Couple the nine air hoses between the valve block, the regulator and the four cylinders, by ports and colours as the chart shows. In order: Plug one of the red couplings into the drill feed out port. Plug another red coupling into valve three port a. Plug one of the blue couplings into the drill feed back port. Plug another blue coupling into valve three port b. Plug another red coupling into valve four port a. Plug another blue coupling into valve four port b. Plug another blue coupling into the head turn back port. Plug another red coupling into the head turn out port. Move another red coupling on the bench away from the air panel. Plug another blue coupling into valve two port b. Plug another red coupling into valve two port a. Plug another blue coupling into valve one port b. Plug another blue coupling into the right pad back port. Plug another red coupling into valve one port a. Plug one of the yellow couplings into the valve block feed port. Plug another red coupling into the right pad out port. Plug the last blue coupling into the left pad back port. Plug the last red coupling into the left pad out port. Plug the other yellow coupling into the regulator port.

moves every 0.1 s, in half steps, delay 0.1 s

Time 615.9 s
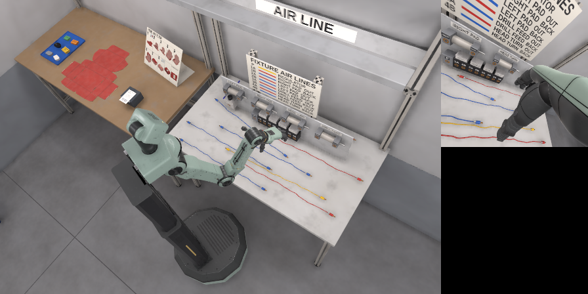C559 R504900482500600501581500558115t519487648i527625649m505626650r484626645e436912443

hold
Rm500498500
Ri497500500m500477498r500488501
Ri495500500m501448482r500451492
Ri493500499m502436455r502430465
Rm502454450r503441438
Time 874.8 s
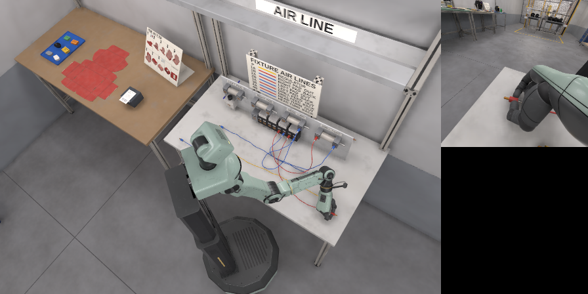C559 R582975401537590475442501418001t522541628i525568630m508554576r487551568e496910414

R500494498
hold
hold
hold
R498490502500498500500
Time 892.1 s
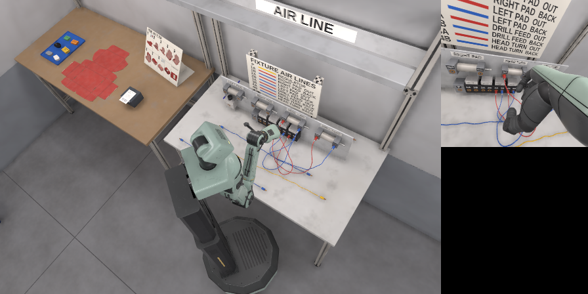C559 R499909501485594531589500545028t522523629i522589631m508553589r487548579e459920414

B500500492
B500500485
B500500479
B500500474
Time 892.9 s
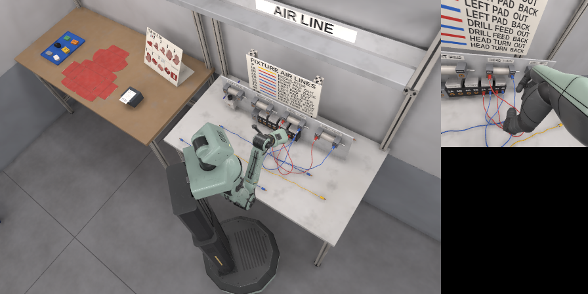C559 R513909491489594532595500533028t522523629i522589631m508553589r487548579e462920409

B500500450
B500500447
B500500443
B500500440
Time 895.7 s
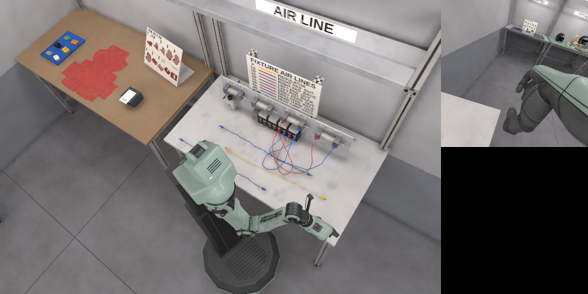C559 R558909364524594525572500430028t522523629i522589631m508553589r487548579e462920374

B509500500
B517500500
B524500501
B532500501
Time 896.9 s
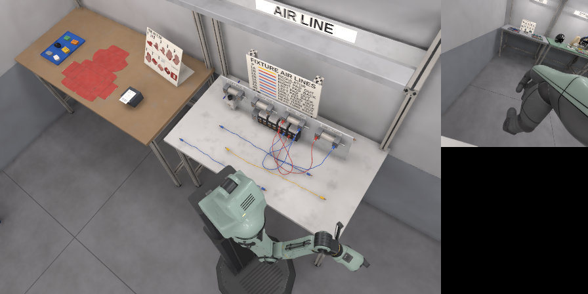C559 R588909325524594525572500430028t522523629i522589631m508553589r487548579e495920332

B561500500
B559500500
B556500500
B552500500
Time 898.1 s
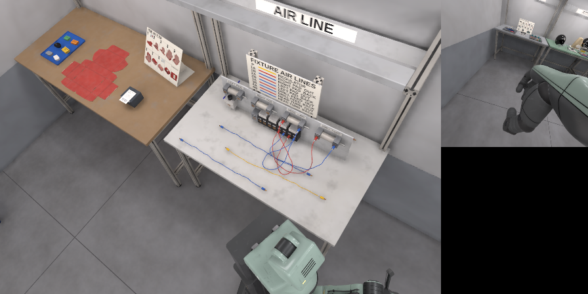C559 R623909281524594525572500430028t522523629i522589631m508553589r487548579e527920291

B503500505
B506500509
B509500513
B512500517
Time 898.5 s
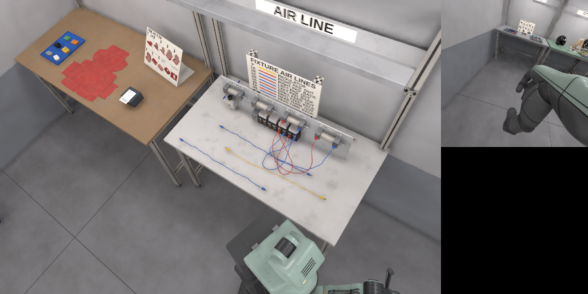C559 R624909283523594525573500432028t522523629i522589631m508553589r487548579e529920290

R502500500 B515500520
R500500502 B517500524
B520501528
B522501531
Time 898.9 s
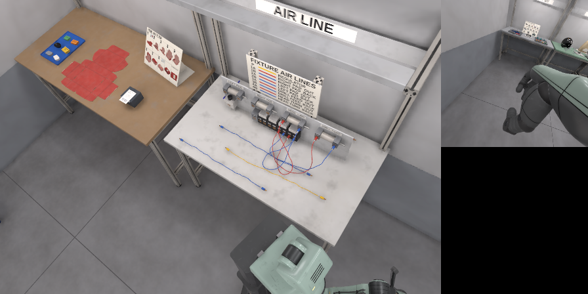C559 R630909286522594527578500437028t522523629i522589631m508553589r487548579e535920287

R502500500 B525501533
B527501536
R502500500500498500500 B530501540
B532501544
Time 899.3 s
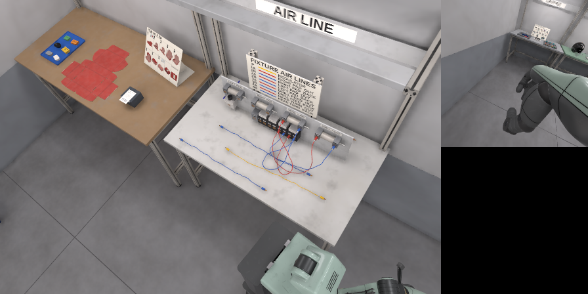C559 R639909292519594529584500446028t522523629i522589631m508553589r487548579e545920282

B534502547
B536502550
B538502550
B540502553
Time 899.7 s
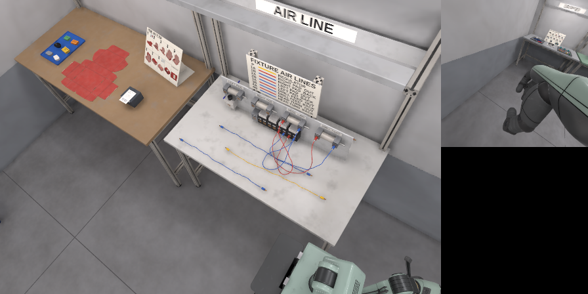C559 R651909302514594531592500460028t522523629i522589631m508553589r487548579e560920278

B541502556
R500500502 B542503559
B544503561
B546503561
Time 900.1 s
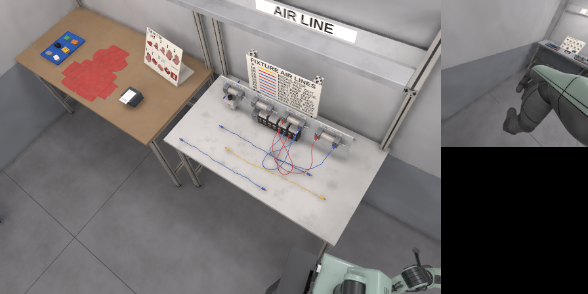C559 R662909316508594533597500477028t522523629i522589631m508553589r487548579e577920276

B547503562
B548503565
B549503567
B550503568
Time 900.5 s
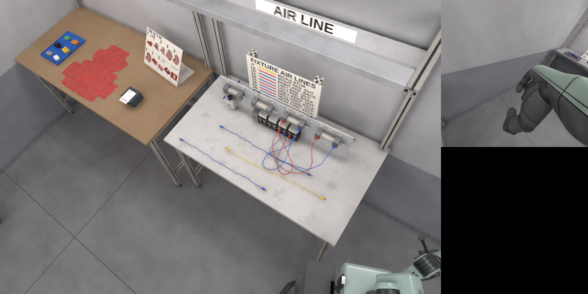C559 R672909334501594534600500497028t522523629i522589631m508553589r487548579e597920278

B551504569
B551504569
B551504568
B551504568
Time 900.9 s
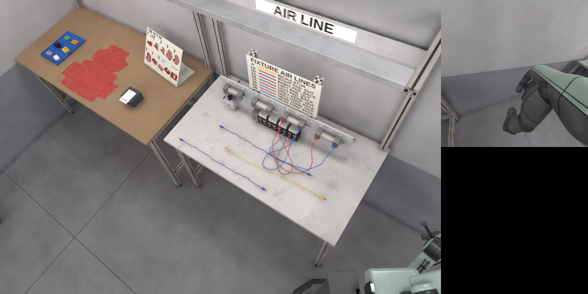C559 R678909355494594534598500518028t522523629i522589631m508553589r487548579e617920284

B551504569
B551504569
B551504569
B550504567
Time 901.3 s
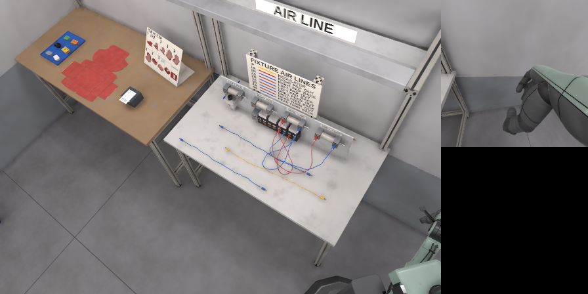C559 R680909377487594531592500540028t522523629i522589631m508553589r487548579e636920294

B550504567
B549504566
B548504564
B547503561
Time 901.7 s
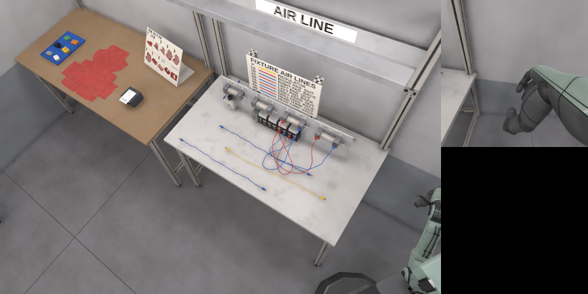C559 R676909398480594528581500558028t522523629i522589631m508553589r487548579e651920308

B546503560
B544503559
B543503557
B542503554
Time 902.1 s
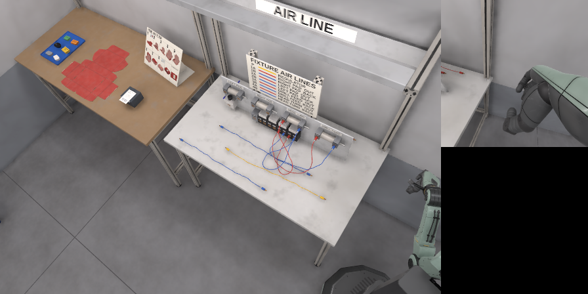C559 R669909417475594523568500573028t522523629i522589631m508553589r487548579e662920323

B540503552
R500500500 B539502549
B537502545
B534502544
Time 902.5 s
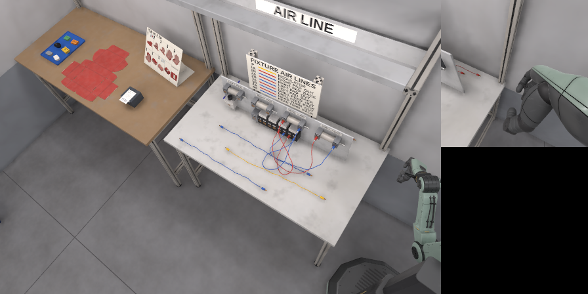C559 R661909432471594519555500584028t522523629i522589631m508553589r487548579e670920338

B532502541
B530501536
R500500498 B528501533
B526501532
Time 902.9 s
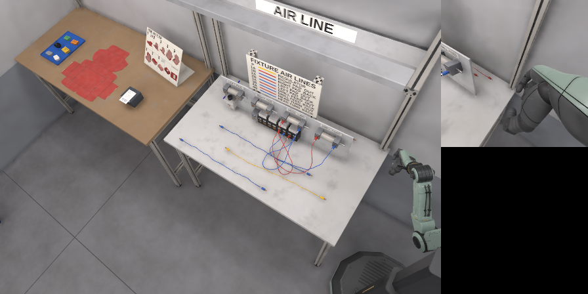C559 R652909443469594515543500590028t522523629i522589631m508553589r487548579e673920350

B524501529
B521501524
B518500521
B515500519
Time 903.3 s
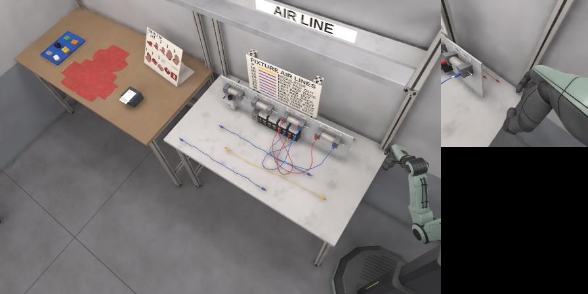C559 R645909450468594511534500594028t522523629i522589631m508553589r487548579e675920359

B513500517
R502498500 B511500515
B508500511
R500500500 B505500508
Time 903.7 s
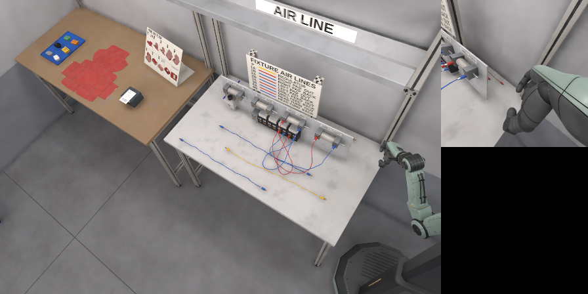C559 R642909453467594510529500596028t522523629i522589631m508553589r487548579e676920364

hold
B506500503
B517500503
B530500500
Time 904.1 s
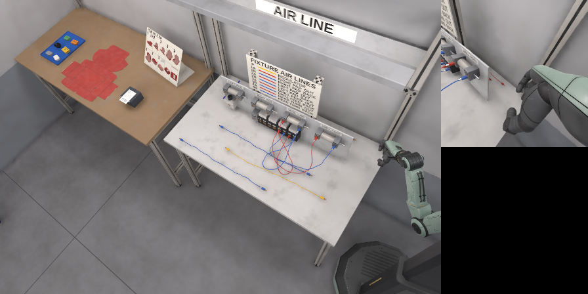C559 R641909454467594510528500596028t522523629i522589631m508553589r487548579e677920367

B536500496
B534500495
B523500496
B509500496
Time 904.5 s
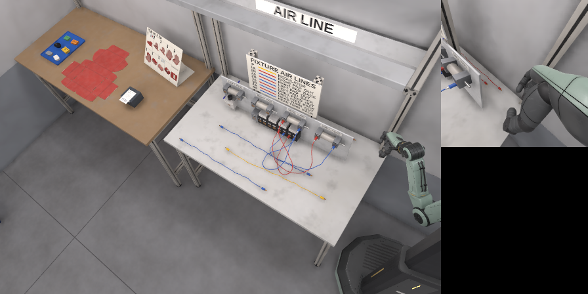C559 R647910470467594509528501596028t522523629i522589631m508553589r487548579e683920380

hold
R496496489502502500500
hold
hold
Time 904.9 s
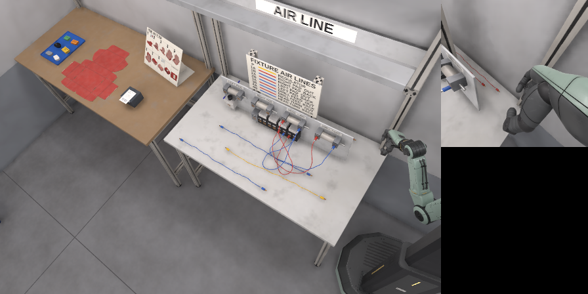C559 R648909468467594511529499596028t522523629i522589631m508553589r487548579e683920380

hold
hold
hold
hold
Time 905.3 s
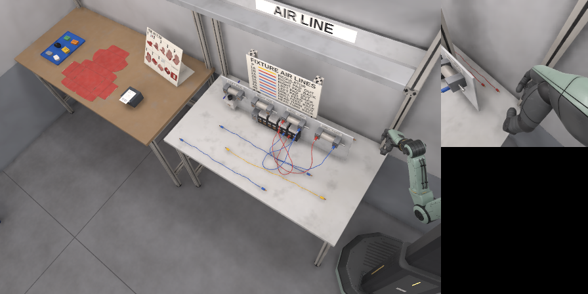C559 R648909469467594510529500596028t522523629i522589631m508553589r487548579e683920380

hold
R497508509
R493516515
R486524523
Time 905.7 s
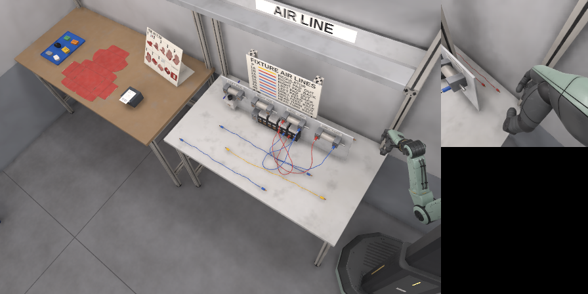C559 R647910470467594510529500596028t522523629i522589631m508553589r487548579e683920380

R483532529500498500500
R482540538
R481544544
R482546546502498502500
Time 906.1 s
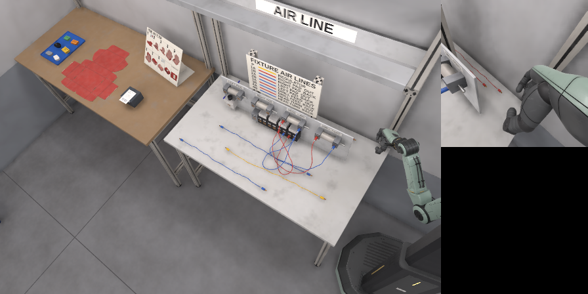C559 R644918478467594509528501596028t522523629i522589631m508553589r487548579e682920381

R483548545
R487548545502498500500
R490548548
R492546550
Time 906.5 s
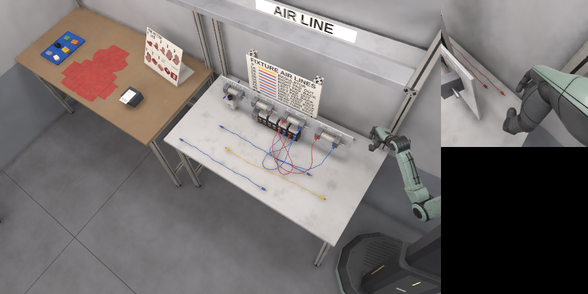C559 R640929488467594509526500597028t522523629i522589631m508553589r487548579e682919384

R495544552500498502500
R499542553
R503542552502500500500
R503544550502500500500
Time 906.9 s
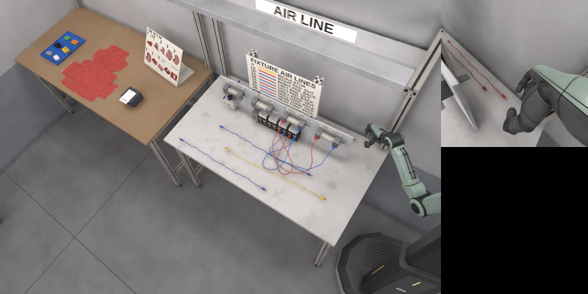C559 R639939500466594508525501597028t522523629i522589631m508553589r487548579e681917390

R499546551
R496552545502498500500
R491556540
R487558533
